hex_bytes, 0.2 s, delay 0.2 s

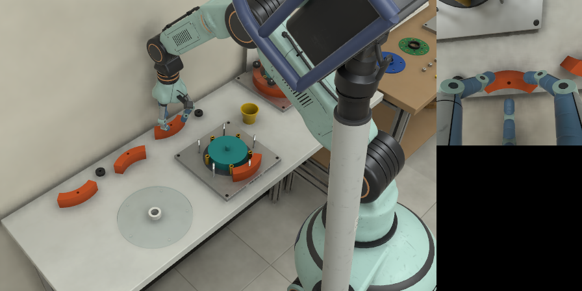R -127 1028 1097, 0 100 0, -99 0 -14, 49, tips 0 -32 147, 28 16 146, -28 16 146. Base. Camera 1932, 0 72 69, 100 -1 0

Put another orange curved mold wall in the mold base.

7F37FE833800800800A79800800800800800800800800800800800800
